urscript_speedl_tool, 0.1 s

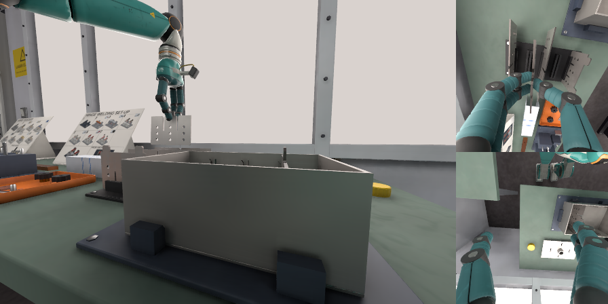R 254 -179 86, 0 100 0, -98 0 19, 126, tips 0 -75 146, 12 74 147, -12 74 147. L -165 -69 444, -2 100 -1, -23 -1 -97, 0, tips 0 8 144, 12 -6 146, -12 -6 146. Base. Head 11 4. Camera 116, 0 8 100, 100 0 0

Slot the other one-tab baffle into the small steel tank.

speedl(in_tool([0.000, 0.000, 0.000, 0.00, 0.00, 0.00]), a=5) # right
rq_move(0) # right
set_thumb([0.000, 0.000, 0.000]) # right
set_index([0.000, 0.000, 0.000]) # right
set_middle([0.000, 0.000, 0.000]) # right
speedl(in_tool([0.069, 0.098, -0.068, -0.03, -0.11, -0.67]), a=5) # left
rq_move(255) # left
set_thumb([0.000, 0.000, 0.000]) # left
set_index([0.000, 0.000, 0.000]) # left
set_middle([0.000, 0.000, 0.000]) # left
set_base([0.000, 0.000, 0.00])
set_head([0.00, 0.00])
